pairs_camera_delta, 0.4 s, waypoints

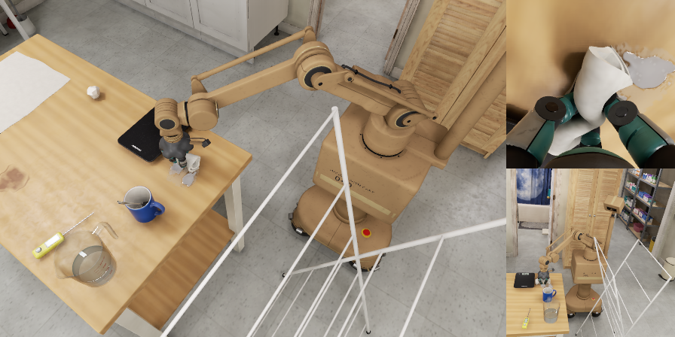R -246 -34 1184, 0 55 83, -55 69 -46, 15, tips 0 -17 120, 16 9 123, -16 9 123. Camera 1855, 0 -55 -84

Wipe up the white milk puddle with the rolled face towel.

position x=+7 y=+18 z=-10 rotation rx=+0.3 ry=+0.2 rz=-0.2 grip=-14 thumb thumb_x=+0 thumb_y=+10 thumb_z=-6 index index_x=-14 index_y=-8 index_z=-9 middle middle_x=+13 middle_y=-7 middle_z=-9
